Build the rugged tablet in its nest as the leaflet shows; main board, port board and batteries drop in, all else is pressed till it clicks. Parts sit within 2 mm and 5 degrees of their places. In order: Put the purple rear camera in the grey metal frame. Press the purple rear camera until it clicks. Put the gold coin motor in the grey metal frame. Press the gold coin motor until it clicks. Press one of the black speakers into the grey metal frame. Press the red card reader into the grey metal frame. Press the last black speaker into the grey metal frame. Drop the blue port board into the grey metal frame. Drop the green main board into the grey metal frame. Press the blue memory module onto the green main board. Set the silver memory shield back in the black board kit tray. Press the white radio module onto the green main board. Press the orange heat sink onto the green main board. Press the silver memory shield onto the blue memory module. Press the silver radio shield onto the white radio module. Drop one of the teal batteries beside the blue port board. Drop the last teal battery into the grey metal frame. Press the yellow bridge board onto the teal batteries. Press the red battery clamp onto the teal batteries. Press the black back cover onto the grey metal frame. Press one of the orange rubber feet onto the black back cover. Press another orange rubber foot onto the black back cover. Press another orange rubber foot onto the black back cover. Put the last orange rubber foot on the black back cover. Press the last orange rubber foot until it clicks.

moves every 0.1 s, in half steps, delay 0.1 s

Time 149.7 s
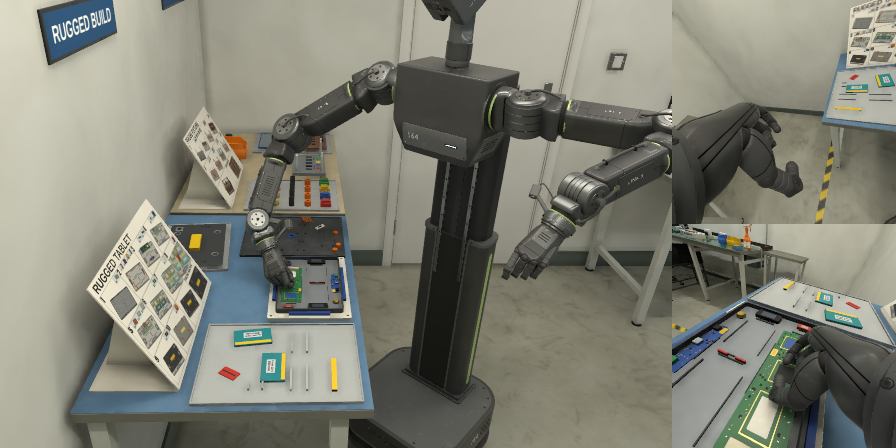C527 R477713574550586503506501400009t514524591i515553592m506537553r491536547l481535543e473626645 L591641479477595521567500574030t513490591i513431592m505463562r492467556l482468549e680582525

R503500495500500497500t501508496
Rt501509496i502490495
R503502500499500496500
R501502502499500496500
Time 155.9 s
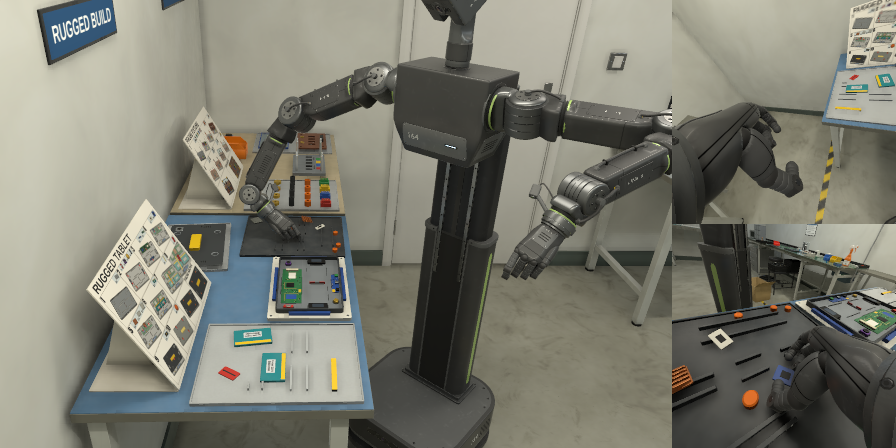C527 R473716651540586533564500423018t514518591i514561591m506537563r491534555l482533550e475619668 L591641479477595521567500574030t513490591i513431592m505463562r492467556l482468549e680583525

hold
R501500502
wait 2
R497504503
R495506504t501503500i500497500
Rt501505500i500495500
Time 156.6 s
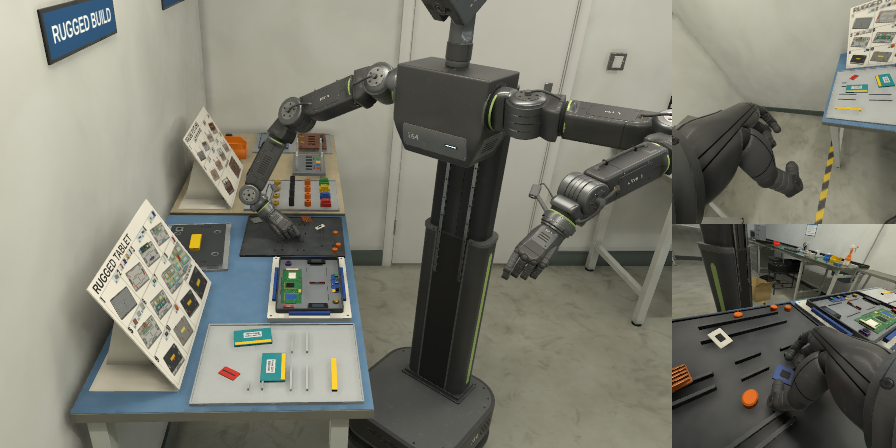C527 R473716651540586533564500423018t514518591i514561592m506537563r491534555l482533550e476619668 L591641479477595521567500574030t513490591i513431592m505463562r492467556l482468549e680583525

hold
Ri501495500
Ri501495500
Rt499501500
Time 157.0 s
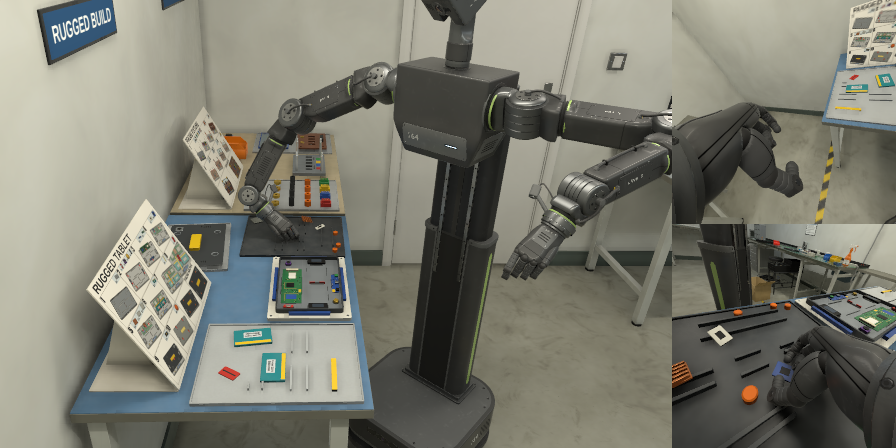C527 R472717651540586533564500423010t515523591i515555591m506537563r491534555l482533550e476619668 L591641479477595521567500574030t513490591i513431592m505463562r492467556l482468549e680583525

Rt499502500i500495500
Rt499499500i500499500
Rt499502498i500497498m500500498r500500499l501500499
Rt500503498i501496498m500500497r500500497l501500498
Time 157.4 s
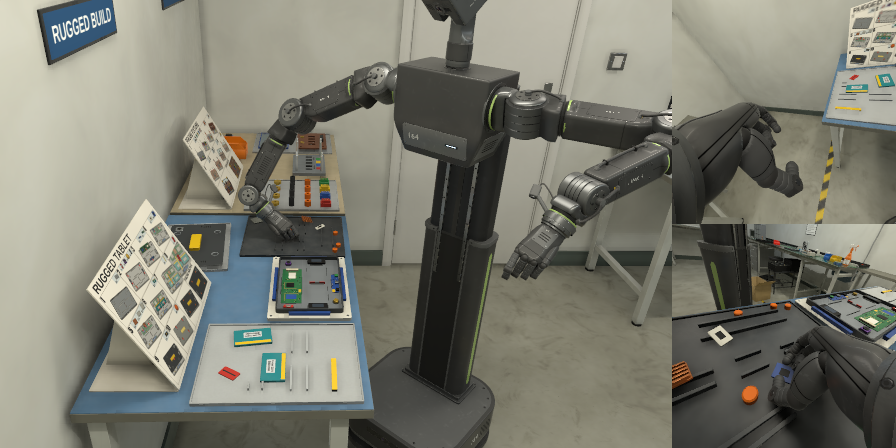C527 R472716651539586533564500423010t515522591i515553592m506537562r491534555l482533550e476619668 L591641479477595521567500574030t513490591i513431592m505463562r492467556l482468549e680583525

hold
Ri501497499m500500497l500500498
Rt500502499m500500497r500500498l500500498
R501496502i500496499r500501498
R501490502l500501499
